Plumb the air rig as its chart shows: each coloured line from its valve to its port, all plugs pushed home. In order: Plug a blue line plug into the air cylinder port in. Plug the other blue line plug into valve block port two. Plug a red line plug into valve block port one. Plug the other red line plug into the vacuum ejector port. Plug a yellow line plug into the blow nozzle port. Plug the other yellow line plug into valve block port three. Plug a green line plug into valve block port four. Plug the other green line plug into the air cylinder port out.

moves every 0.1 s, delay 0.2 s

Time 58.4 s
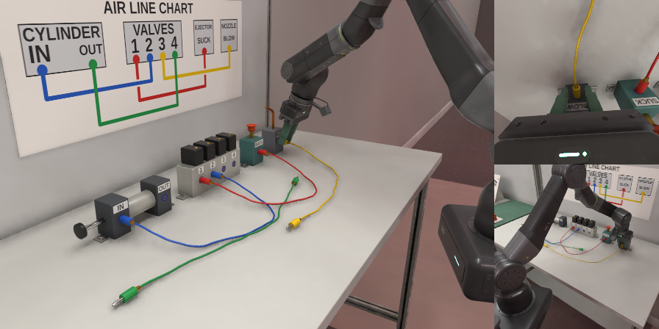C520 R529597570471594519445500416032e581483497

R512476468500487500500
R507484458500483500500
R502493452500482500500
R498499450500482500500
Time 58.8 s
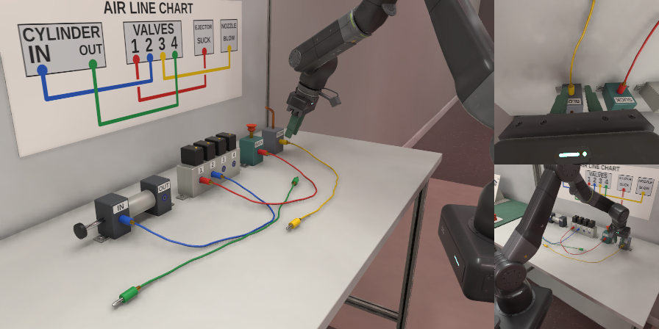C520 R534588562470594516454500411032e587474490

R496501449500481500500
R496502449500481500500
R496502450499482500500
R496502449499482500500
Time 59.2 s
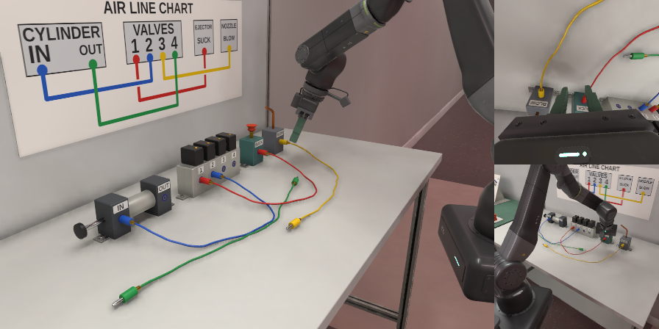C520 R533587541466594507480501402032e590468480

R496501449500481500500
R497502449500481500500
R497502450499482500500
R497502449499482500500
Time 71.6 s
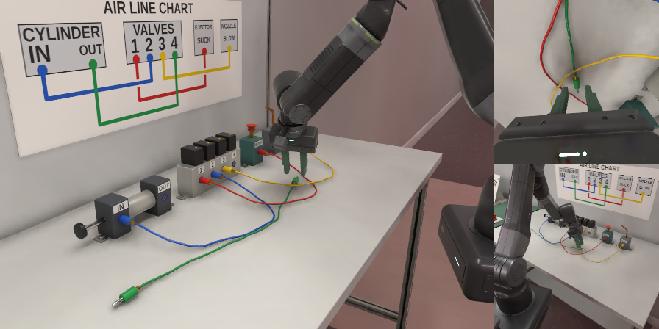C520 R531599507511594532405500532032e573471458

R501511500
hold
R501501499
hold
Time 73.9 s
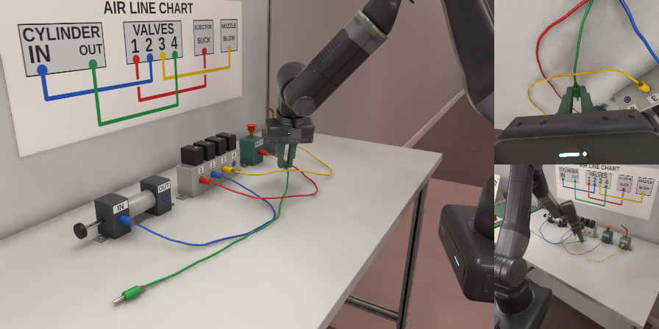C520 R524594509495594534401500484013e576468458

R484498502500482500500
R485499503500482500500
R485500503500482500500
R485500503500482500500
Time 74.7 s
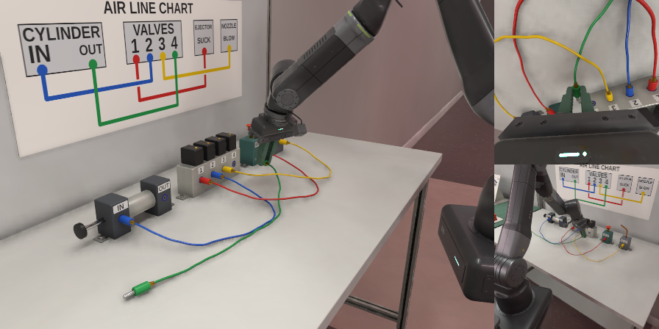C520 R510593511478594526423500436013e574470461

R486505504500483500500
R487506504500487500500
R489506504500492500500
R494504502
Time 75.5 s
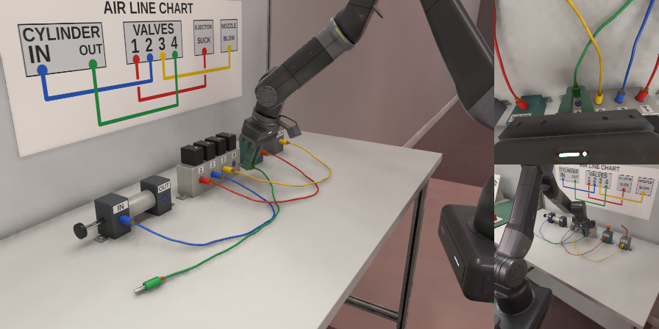C520 R501597514471594519445500416013e569475465

R498499501
R495499503
R493499504
R494499504
R494499504
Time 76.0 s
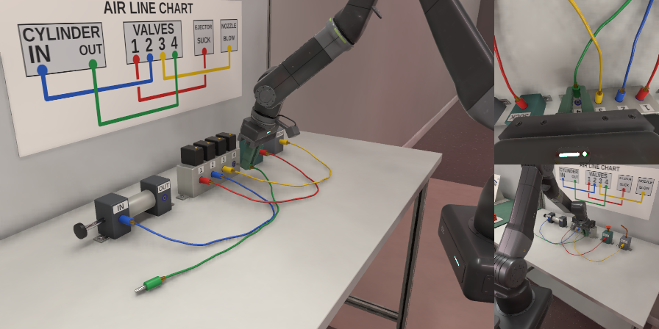C520 R500597515471594519445500416013e569475466

R494499504
R493499504
R493499504
R493499505
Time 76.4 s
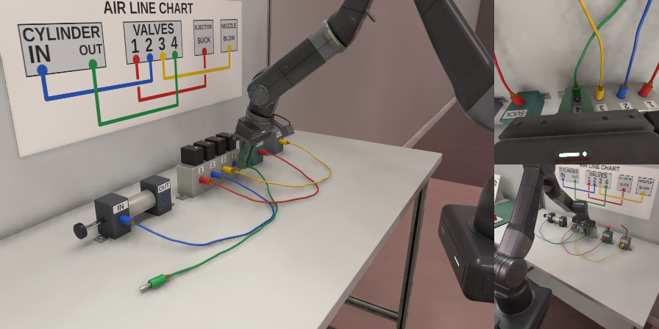C520 R497597517472594518445500416013e567477467

R492499505
R491499505
R491499505
R494498504
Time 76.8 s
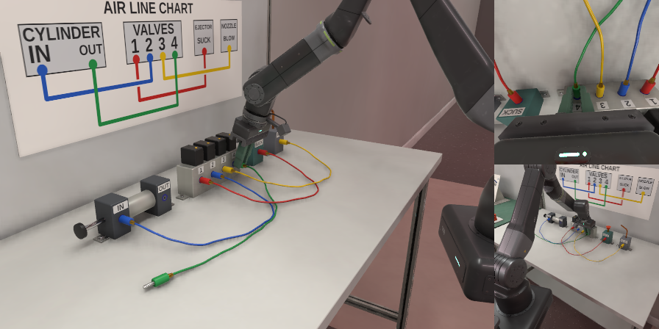C520 R495597518472594518445500416013e566479467

hold
R497498502
R499498500
R501498499
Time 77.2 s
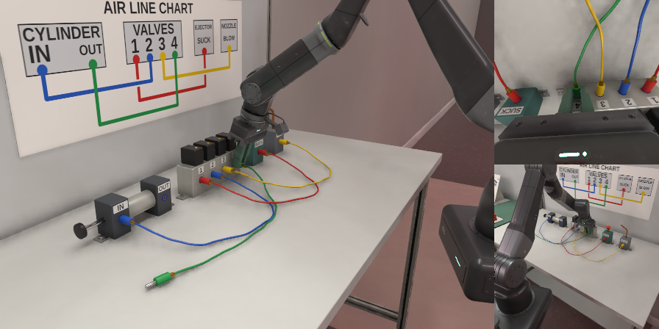C520 R494597518473595517445500416013e565479468

R502498498
R503498498
hold
hold
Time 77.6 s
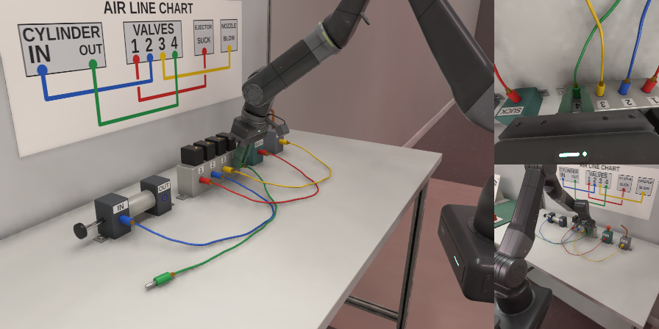C520 R494597518471594519445500416013e566478467

R502498499500500500519
R501498500
hold
hold
hold
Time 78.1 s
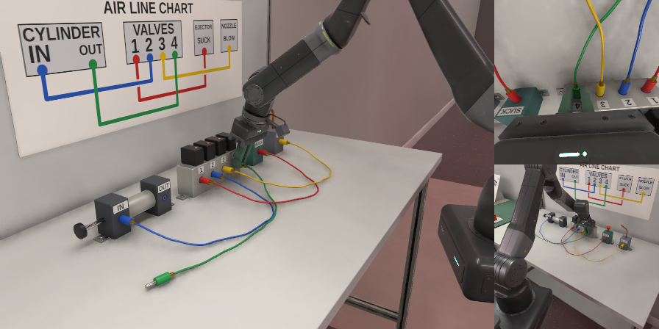C520 R494597518471594519445500416013e566478467

hold
R500500499
hold
hold
hold
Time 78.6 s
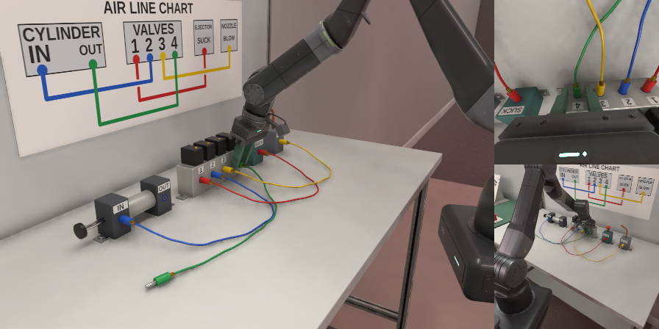C520 R495597518471594519445500416032e566478467

R506489495
R511480488500498500500
R511475477500493500500
R507477468500489500500
R498485457500486500500
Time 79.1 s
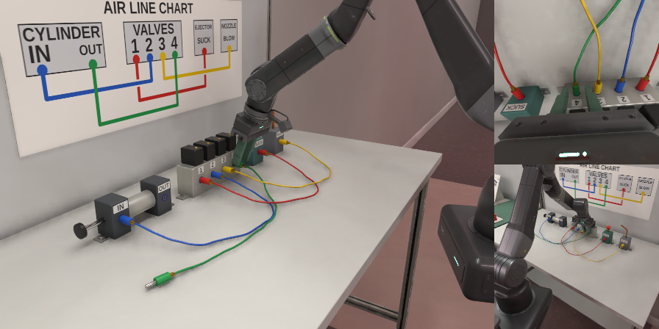C520 R497593516471594518446500416032e569475465

R491494450500484499500
R486500446500482499500
R485502445500482500500
R485502445500483501500
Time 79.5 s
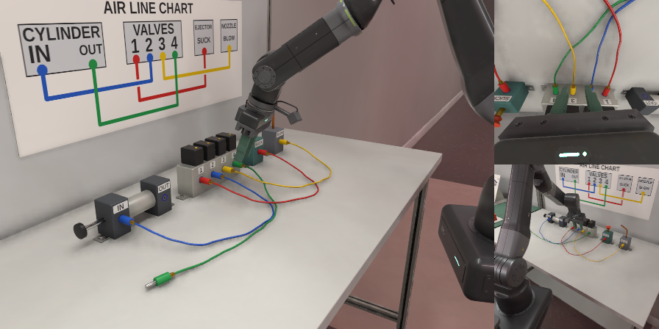C520 R496587499468594513464500407032e574469457

R485502445499483500500
R485502446499482500500
R484502446499482500500
R484502446500483500500
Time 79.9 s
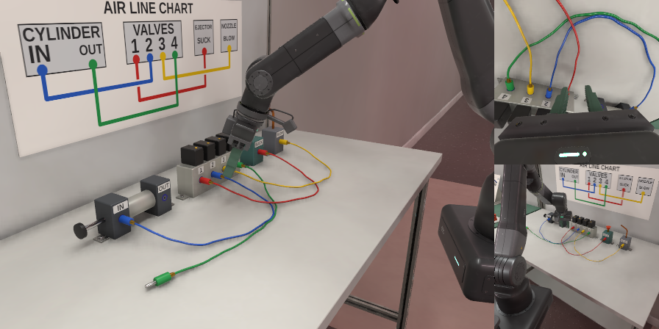C520 R489588475466594504489501401032e572469448

R484502446500483500500
R485503446499483500500
R485502446499482500500
R485501446500482501500
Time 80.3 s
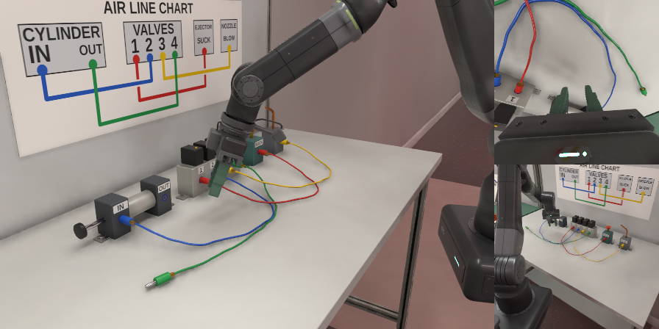C520 R482589452467594495515501401032e569472439

R485502446500483501500
R485502446499483500500
R485503447499483500500
R486506450499484500500
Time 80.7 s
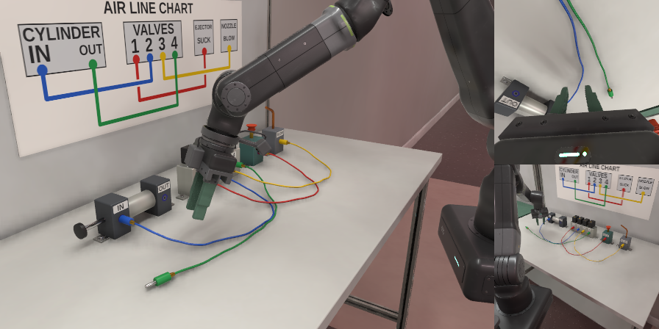C520 R475590429468594487540501408032e564475430

R488509454500485500500
R491510464500489500500
R495509475499493500500
R498505488
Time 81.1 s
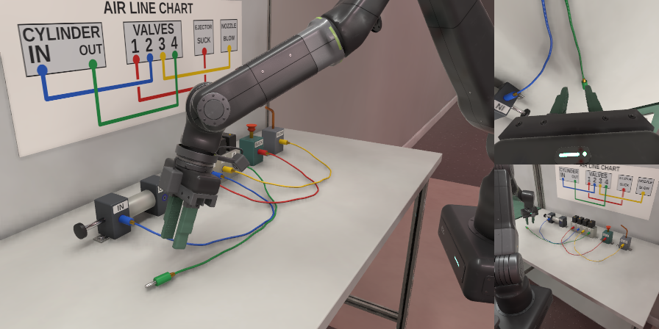C520 R468593407473594480561500421032e559482421

R500501497500499501500
hold
hold
hold
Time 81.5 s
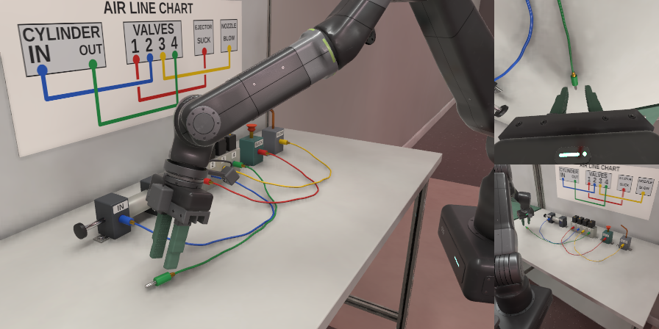C520 R466596400475594478566500425032e556485418

hold
R501499502
hold
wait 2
R500505502
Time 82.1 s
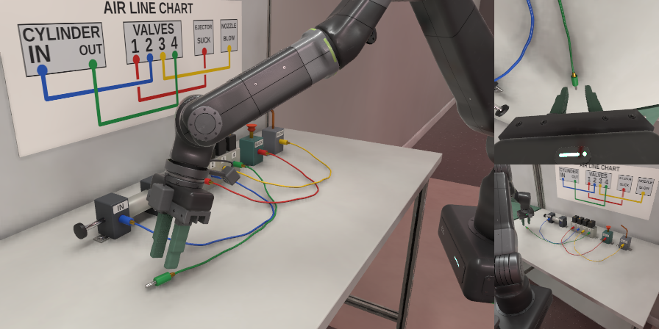C520 R466596400474594478566500425032e556485418

R499512502500499500500
R499516502
R500515502
R501512501
R501508501
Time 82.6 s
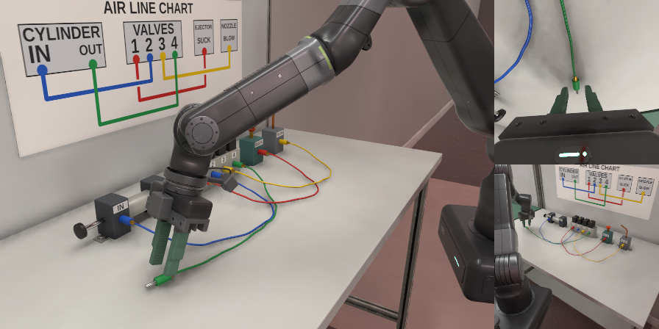C520 R466601400475594478567500426032e554488418

R501504500
hold
hold
R501499501499500500468
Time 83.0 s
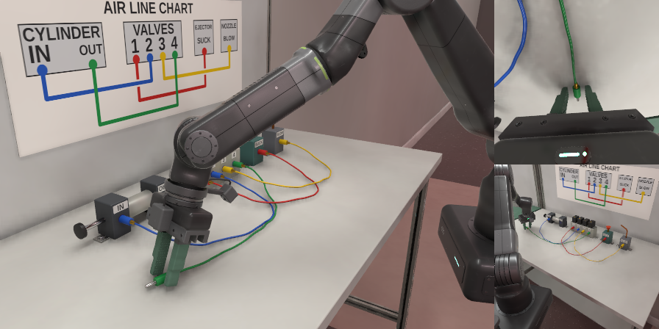C520 R466605401475594478567500426032e552490417

hold
hold
hold
hold
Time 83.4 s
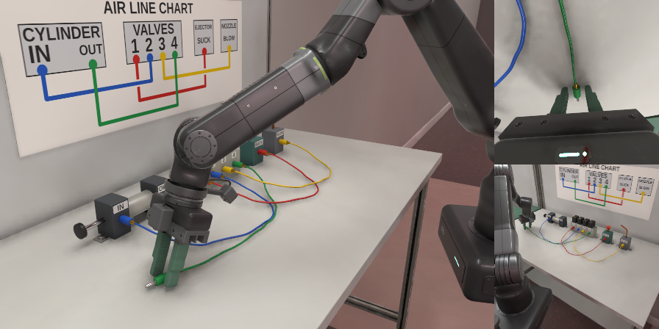C520 R466605401475594477567500426032e552490418

hold
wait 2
R501489504500503500500
R502480507500506500500
R502474510500511500500
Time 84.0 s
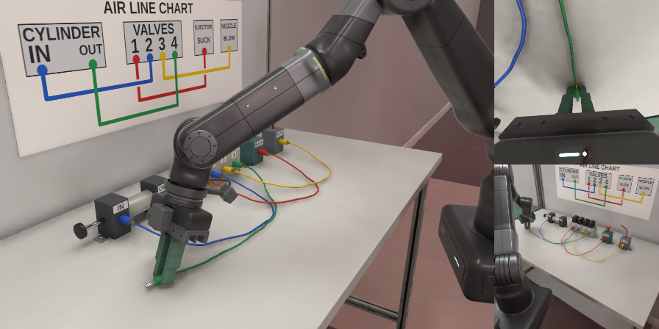C520 R466605401475594477567500426014e552490418

R501473513500516500500
R502476519500518500500
R502482524500518500500
R502488527500518500500
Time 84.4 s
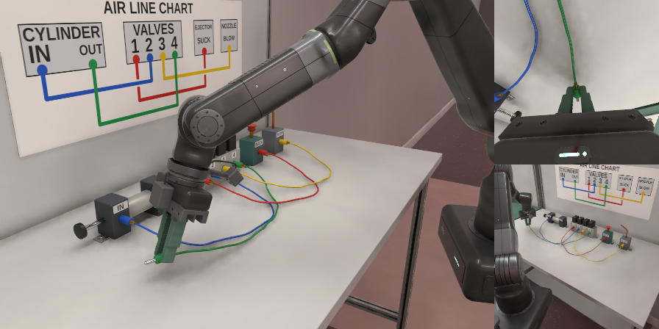C520 R466595404471594481554500416014e557484419

R502494529501518500500
R502497531501518501500
R502499531500518500500
R502500531500518500500
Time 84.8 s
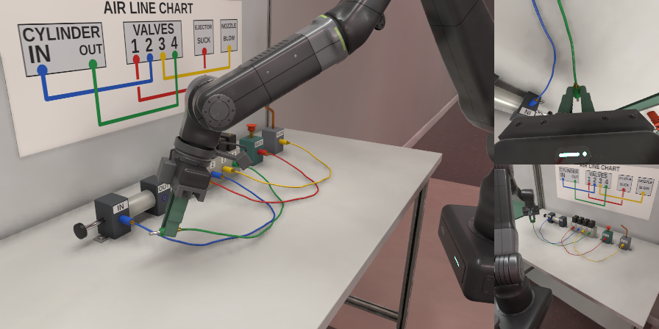C520 R466590415468594490530500404014e560480423

R502500531500518500500
R503500531500518500500
R503500531500518500500
R502500531501518500500
